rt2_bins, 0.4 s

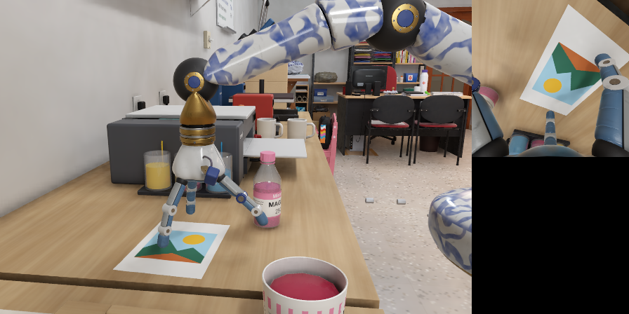R 426 500 45, 1 -1 -100, 75 66 0, 142, tips 0 -112 126, 71 41 147, -71 41 147. Camera -129 839 320, 78 -59 -23, -60 -80 0

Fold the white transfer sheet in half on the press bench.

0 128 128 109 129 130 128 0 128 128 128 128 128 128 128 128 128
